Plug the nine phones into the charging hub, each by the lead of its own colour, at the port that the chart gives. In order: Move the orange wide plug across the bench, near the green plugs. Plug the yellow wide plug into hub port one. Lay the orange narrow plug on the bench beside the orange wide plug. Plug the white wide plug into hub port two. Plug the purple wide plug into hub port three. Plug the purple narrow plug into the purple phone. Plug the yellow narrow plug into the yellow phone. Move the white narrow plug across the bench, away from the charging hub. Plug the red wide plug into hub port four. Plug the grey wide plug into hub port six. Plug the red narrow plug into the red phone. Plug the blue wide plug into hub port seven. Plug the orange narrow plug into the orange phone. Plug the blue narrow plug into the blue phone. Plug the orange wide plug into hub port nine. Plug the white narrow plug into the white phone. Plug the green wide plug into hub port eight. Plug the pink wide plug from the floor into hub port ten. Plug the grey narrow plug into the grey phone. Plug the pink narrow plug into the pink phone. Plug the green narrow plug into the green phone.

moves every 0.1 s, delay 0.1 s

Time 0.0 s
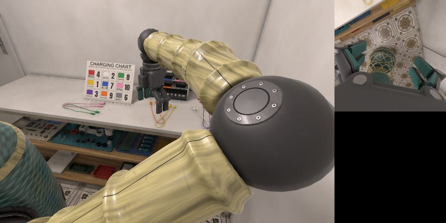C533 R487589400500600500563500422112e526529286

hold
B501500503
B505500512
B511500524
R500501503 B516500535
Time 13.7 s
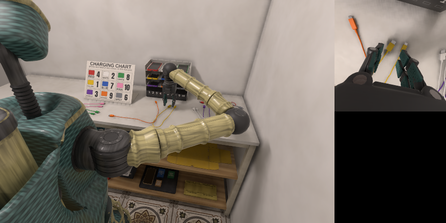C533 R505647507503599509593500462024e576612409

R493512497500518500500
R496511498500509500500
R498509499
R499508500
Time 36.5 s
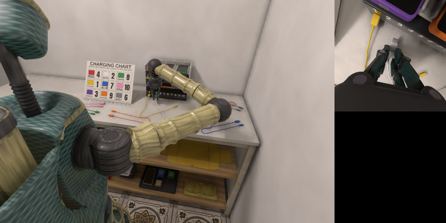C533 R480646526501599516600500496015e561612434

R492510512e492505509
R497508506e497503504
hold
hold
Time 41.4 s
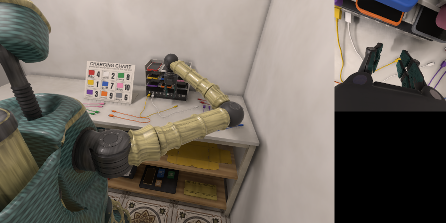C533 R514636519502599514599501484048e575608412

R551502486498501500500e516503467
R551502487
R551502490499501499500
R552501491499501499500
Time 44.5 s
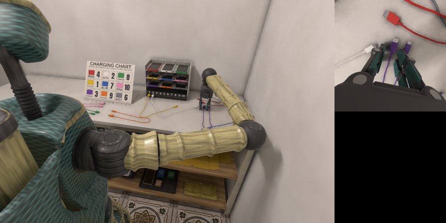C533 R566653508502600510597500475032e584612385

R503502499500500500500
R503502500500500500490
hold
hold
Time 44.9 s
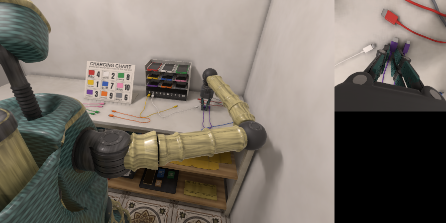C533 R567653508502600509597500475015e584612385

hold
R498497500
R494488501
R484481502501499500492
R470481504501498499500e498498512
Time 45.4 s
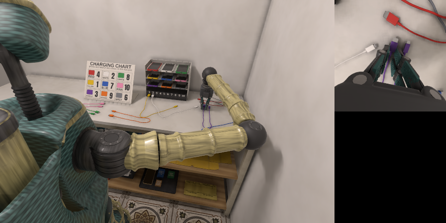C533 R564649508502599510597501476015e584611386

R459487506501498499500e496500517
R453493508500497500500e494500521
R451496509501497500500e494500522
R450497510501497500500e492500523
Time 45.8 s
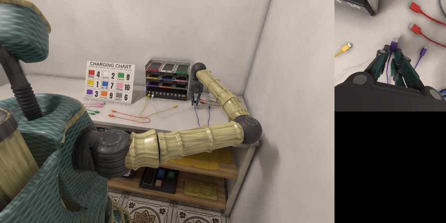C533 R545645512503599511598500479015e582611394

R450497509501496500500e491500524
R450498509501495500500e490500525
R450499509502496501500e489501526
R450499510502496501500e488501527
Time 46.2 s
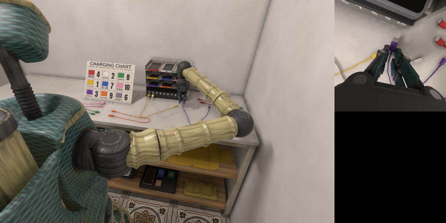C533 R523645517502599514599500485015e578611405

R451499509501496500500e487500528
R451499508501496500500e486500529
R451500508501496500500e484500529
R451500509501496500500e482500530
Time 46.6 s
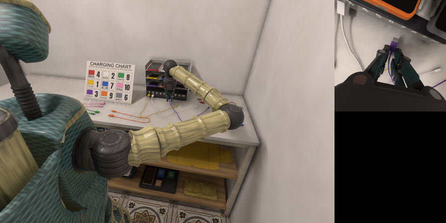C533 R502644522502599515600500491015e572611418

R455502510501497500500e482501528
R462506511501498501500e483503525
R473509512e486504520
R485511512501499500500e490506513
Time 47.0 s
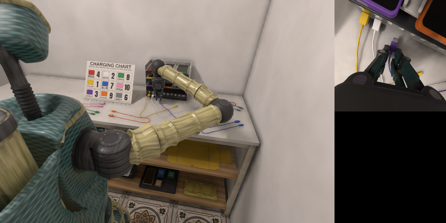C533 R486647527501599516600500494015e565612430

R494509509
R498504504
hold
hold
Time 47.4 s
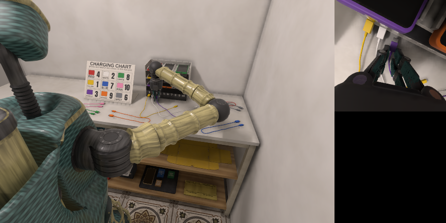C533 R484649529501599517600500495015e563613432

hold
hold
R499500501
R497500503
R495500504
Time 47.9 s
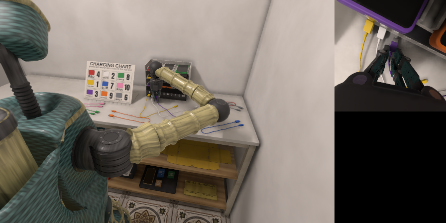C533 R484649530501599517600500495015e563613432

R496500504
R499500504
R499500505500502500500
R498500505500504500500
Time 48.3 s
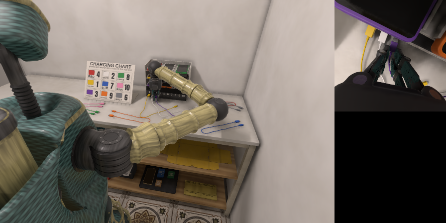C533 R483650532501599517600500495015e562613434

R497500505500505500500
R498499505500506500500
R498499506501505500500
R499500507
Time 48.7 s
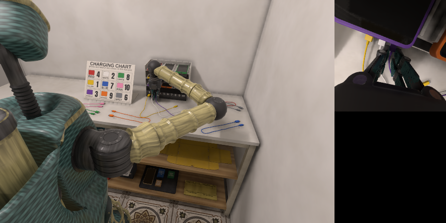C533 R482649533502599516599500487015e560612436

R500500508
R501500509
R500500500500500500500
hold
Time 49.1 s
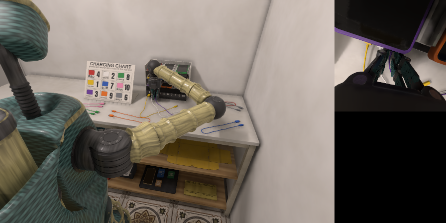C533 R482649534503599516599500486015e560612437

hold
hold
hold
hold
R499500501500500500514
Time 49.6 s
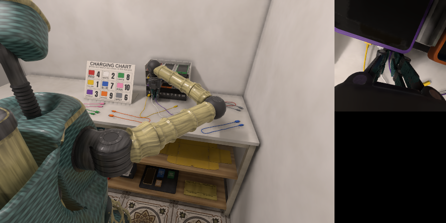C533 R482649534503599516599500486015e560612436

R499500501501500500505
hold
hold
hold
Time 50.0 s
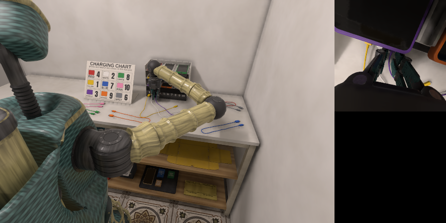C533 R482649535503598517599500486020e560612436

R499497499
R499493498
R498488496
R498485494500500500528
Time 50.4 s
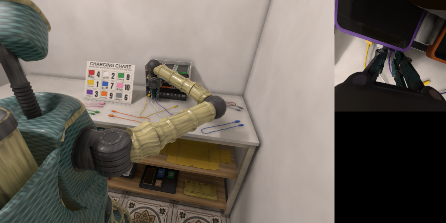C533 R482647534503598517599500486020e560611436

R503483490
R511482486499502500500
R524481484499507500500e514494482
R537483484498512501500e517497477
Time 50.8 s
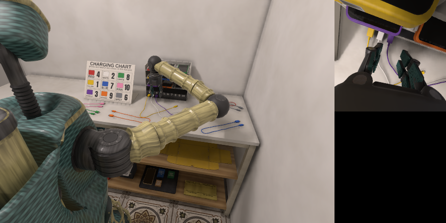C533 R487639528503599517598500481048e564608431

R547488484498517501500e520496471
R551492485498521501500e519498471
R552497486497523501500e518501471
R553502487497524501500e516500472
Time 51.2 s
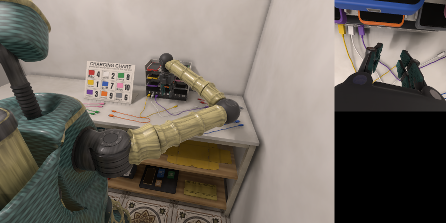C533 R508635521505599512588501453048e572607418

R555506487497526501500e516501470
R555502488498526501500e514500472
R555499490498525501500e512501475
R554499492498525501500
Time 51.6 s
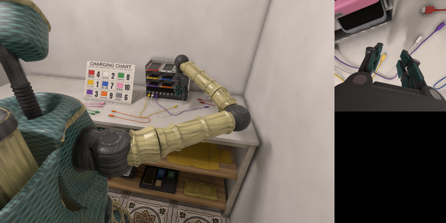C533 R533636515506600506564501423048e578607405

R554503494498523501500
R554506496499521501500
R548510498499517501500e505503487
R541513500499513501500e504507490
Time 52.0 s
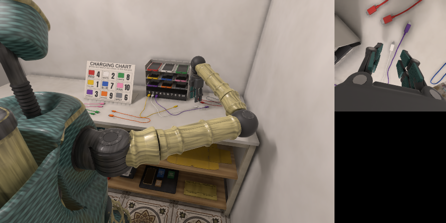C533 R556639512505600502536500407048e581608397

R530516501500509500500
R517516501
R506511500500501499500
R501504500
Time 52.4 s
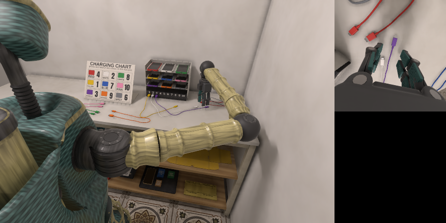C533 R565646512505600501528500404048e582610394

hold
hold
R501503499500498500472
R502506498500497500500
R502510498500497500500
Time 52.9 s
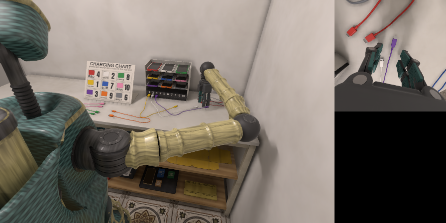C533 R565647512505600501530500405042e582610394

R501512499
R500511500501499500500
R500509500
R500507499
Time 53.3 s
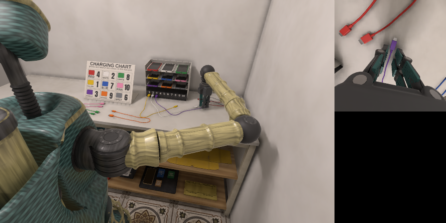C533 R566652511505600502533500405020e582611392

R500506499500500500488
hold
hold
R499503501
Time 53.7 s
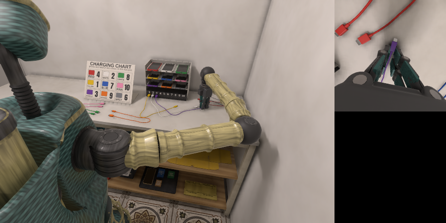C533 R566653511504600502533500405012e582611392

R499501501
R495494501
R489485501500499500490
R476478502500495499500
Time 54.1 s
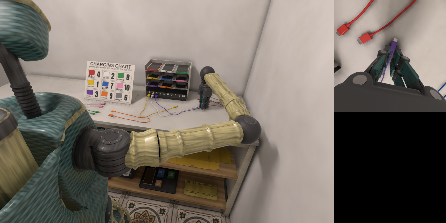C533 R564651511504600502533500406011e582611393

R464478504500491499500e496497514
R456482505500489499500e494499517
R452486504500486500500e493498518
R452488503500484499500e493498518
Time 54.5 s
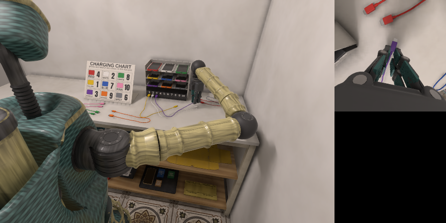C533 R547643514505600503548500412011e580609400

R450490503500483499500
R451490503501482500500
R452490502501481500500
R452489502501480500500e490498521
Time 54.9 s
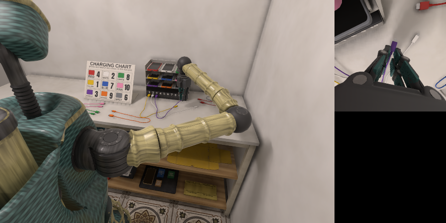C533 R525638515506600506570500429011e577607408

R450489504501480499500e488499524
R449490504501481499500e486497526
R450490504501481500500e485497526
R450490503501482500500
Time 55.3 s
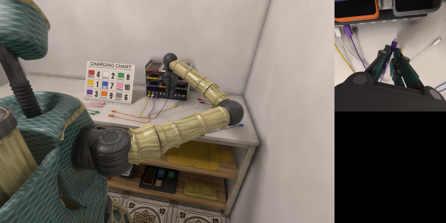C533 R504634518505599509588500453011e571606420

R451491503501483500500
R452491504501484500500e482486525
R454491507501486500500e481483525
R460493512501490500500e480487525
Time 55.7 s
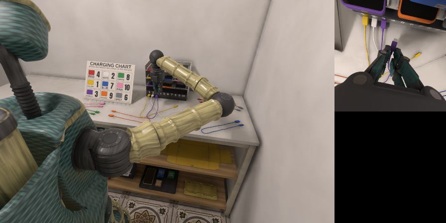C533 R483630521503599511597500475011e563601431

R468497516500493500500
R481502518500496501500
R492503517
R498502510
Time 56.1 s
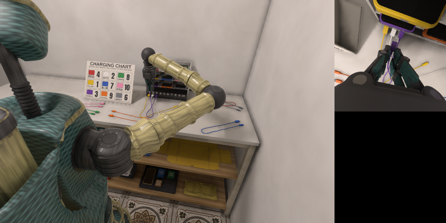C533 R474630528502599511598500482011e557599440

hold
hold
hold
hold
